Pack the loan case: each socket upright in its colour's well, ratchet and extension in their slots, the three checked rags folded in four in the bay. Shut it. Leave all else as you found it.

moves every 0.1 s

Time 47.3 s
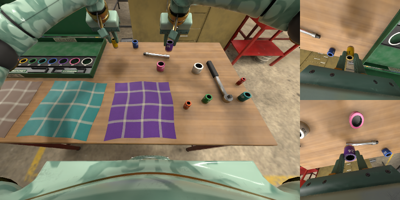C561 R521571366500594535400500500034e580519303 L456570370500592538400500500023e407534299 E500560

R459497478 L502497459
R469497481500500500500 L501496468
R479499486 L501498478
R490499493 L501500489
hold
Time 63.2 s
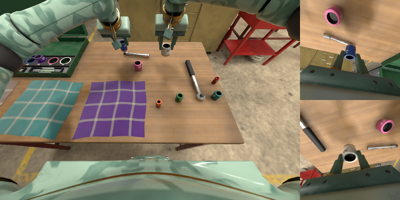C561 R518570360500597525400500500041e578517303 L469569364500586551400500500034e408536299 E500560

R491497507 L511499480
L506499490499500500500
R499498501
L501499498
R500498499
hold
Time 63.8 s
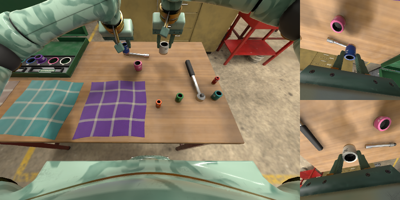C561 R516570361500597526400500500041e574517304 L471569361500587550400500500034e408535299 E500560

hold
hold
R501499498
hold
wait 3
B500503500
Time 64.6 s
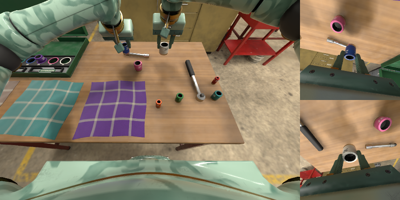C561 R517571361500597526400500500041e575517304 L471570361500587550400500500034e408535299 E500560

B500510500
B500518500
B500526499
B500533499
B500540499
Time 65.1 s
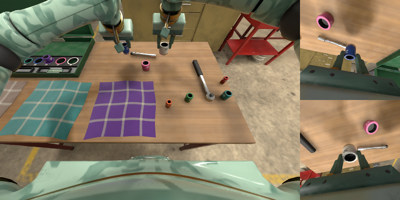C561 R516571361500597526400500500041e577517304 L471569361500587550400500500034e410535299 E500560

B500546499
B501552499
B501557500
B500561499
B500565499
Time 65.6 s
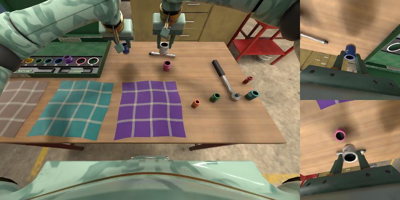C561 R517571361500597526400500500041e578517304 L471570361500587550400500500034e411535299 E500560

B500567499
B500569499
R500498500 B501570499
B501570499
B500570499
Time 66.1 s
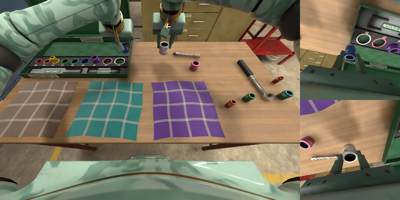C561 R516571361500597526400500500041e578517304 L471570361500587550400500500034e412535299 E500560

B500568499
B501565499
B501561499
B500557499
B500552499
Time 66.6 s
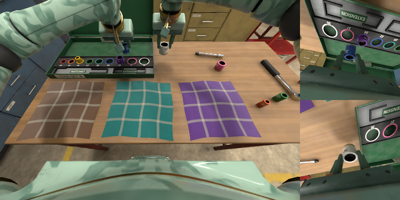C561 R517571361500597526400500500041e578517304 L471570361500587550400501500034e411535299 E500560

B500547499
B500541499
B500534499
B500526500
B500518500
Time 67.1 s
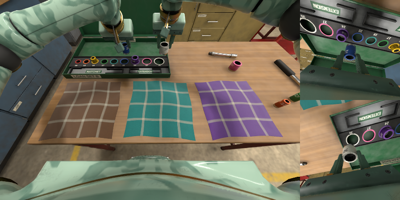C561 R517570361500597526400500501041e576517304 L471570361500587550400501500034e409535299 E500560

B500511500
hold
hold
hold
hold
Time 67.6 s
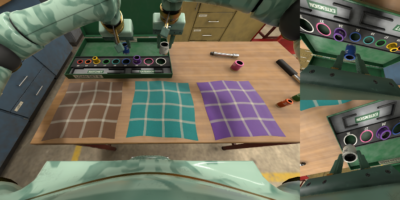C561 R516570361500597526400500500041e575517304 L471570361500587550400500500034e408535299 E500560

hold
R499502498 L499502498
R498506497500499500500 L498507497
R497512496 L496514496500499500500
R496515495500499500500 L495518497
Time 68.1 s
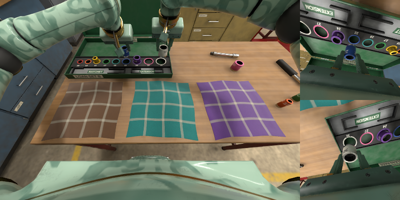C561 R516575360500597526400500499041e575519304 L470574360500587550400500499034e407537299 E500560

R497515495500499500500 L496518498
R498512496 L497515498
R500508497 L499509498
R500504498 L500504498
hold
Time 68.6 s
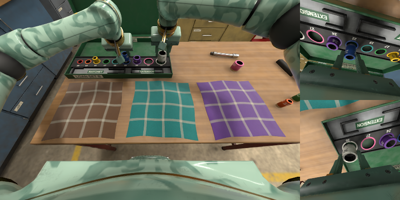C561 R515580359499597526400500499041e575522305 L469580360500587550400500499034e406541298 E500560

R500499499
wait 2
L499498499
R499499500 L499499498
R499502501 L499502498
R499505500 L499505498
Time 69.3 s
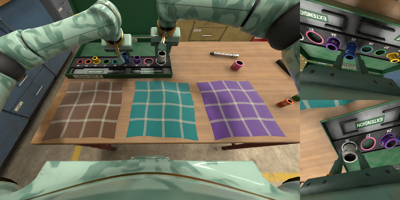C561 R515581360499597525400500499041e575523305 L468581360500587550400501499034e405542297 E500560

R500506500 L499506499
R500507500 L500506499
R500507500 L500506499
R501507499 L500505499
R501504499 L500503499
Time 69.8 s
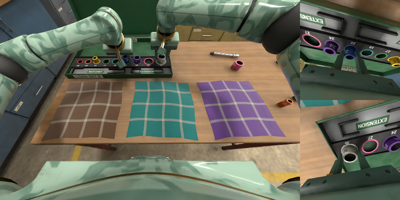C561 R515586360500597525400500499041e574526305 L468585360500587550400500499034e405544297 E500560

R500502500 L500501499
R500500500 L500500499
hold
R500499500501500500500
hold
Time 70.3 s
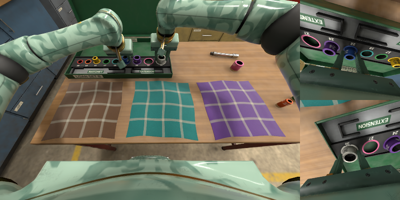C561 R515586360500597526400500499041e574526306 L468585360500587550400500499034e405545297 E500560

hold
R500499500500500500514 L500499500500499500514
R500499500500500500511 L500499500500499500509
hold
R500500499
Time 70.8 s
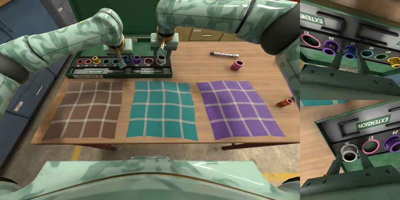C561 R515586360500597526400500499052e574526306 L468585360499587550400500498043e405544297 E500560

hold
hold
R500498499 L500499499
R500493499 L500495499
R501485499 L500491499
R506473498 L500483499
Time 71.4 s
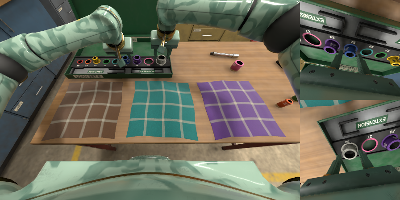C561 R515583360500597526400500499052e574525305 L468583360499587550400500498043e405543297 E500560

R514466497 L500477498
R528469494 L500473497
R541477491500500500504 L500473497498500501500
R549484491 L499472494496500501500
R551489492 L498473490495500500500
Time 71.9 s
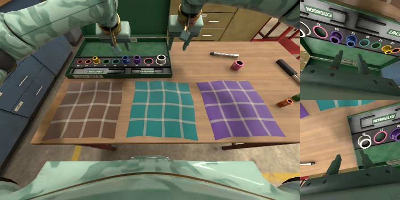C561 R533570357499596526400500499056e589518300 L468569358499588547400500498043e406535298 E500560

R551493493 L496479483495500500500
R550497495 L494486477495500500505
R550499496 L493493474495500500500
R549499496 L492497472496500500500
R550499496500500500505 L493500472496500500500
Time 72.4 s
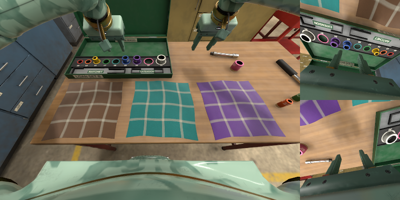C561 R559569355499597526400499498056e608520290 L465564346499592540400500498048e401528295 E500560

R552499496500500500503 L494501471496500501500
R553500495 L494501471495500501500
R551500494 L494501471495500500500
R550500495 L494501471496500500500
R550501496500500499503 L494501471496499500504
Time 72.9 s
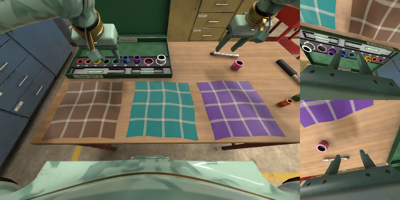C561 R586569353499597526400499498059e622524278 L462565331499594534400500498049e395525291 E500560

R550504497 L494501472495499500500
R550508498 L494501472495500500500
R546514499 L493500473496500500500e491498492
R539518499 L494499475496500500500
R528517499 L495500481
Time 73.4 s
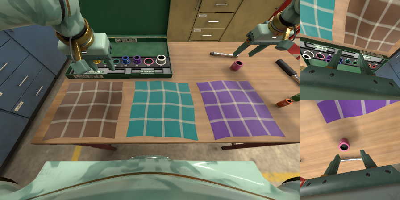C561 R609576353499597526400500498062e628529269 L459565318499596527400500498052e390523287 E500560

R518513499 L497500487498500500503
R508506500 L498500493
L499500497499500500495
hold
hold
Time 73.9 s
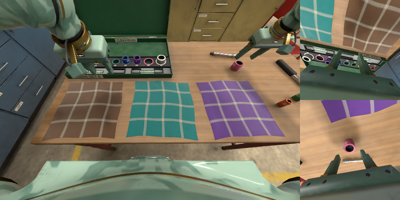C561 R612578353499597526400500498062e629530268 L458565315499597526400500498050e388522286 E500560

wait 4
R499499500
hold
hold
hold
R499503498
R499508497
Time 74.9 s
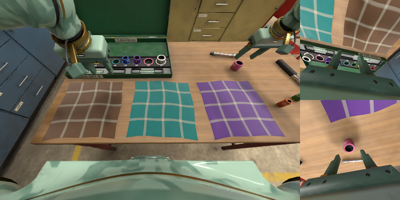C561 R612579353499597526400500498062e629530268 L458565315499597526400500498050e389522286 E500560

R500512497
R500515498
R500514498
R500513498
R500509499
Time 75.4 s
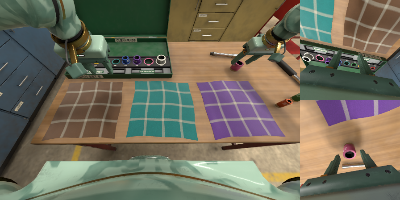C561 R612586352499597526400500498062e629533267 L458565315499597526400500498050e389522286 E500560

R500506500e500498500
hold
R500500499
hold
R500499499500500501460
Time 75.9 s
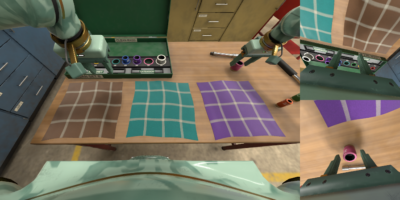C561 R612587352500597526400500498062e629532267 L458565315499597526400500498050e389522286 E500560

R500500500500500501460
R500500500500500500460
R500500500500500499490
R500500500500500500490
R500500500500500500490
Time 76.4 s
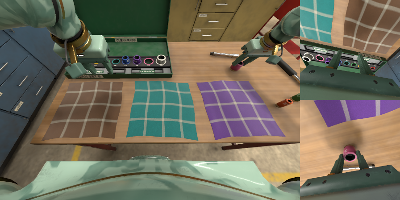C561 R612587352499597526400499498038e629532267 L458565315499597526400500498050e389522286 E500560

hold
hold
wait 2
R500493500
R499484500
R498468500
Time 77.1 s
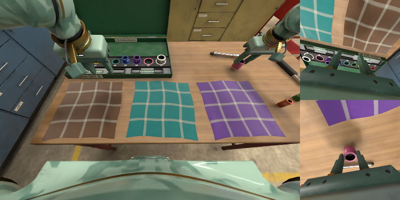C561 R611583352499597526400499498038e629531267 L458565315499597526400500498050e388522285 E500560

R494456500
R480458501
R464470503
R452483503
R448492503
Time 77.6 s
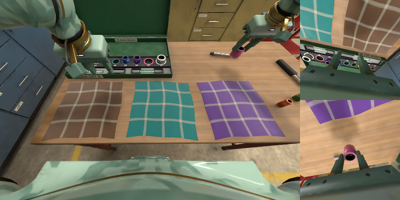C561 R596568353499597526400500499038e626525272 L458565315499597526400500498050e389522285 E500560

R448497502
R448498502e483491520
R448499502e480491522
R447499502e477490523
R449499503
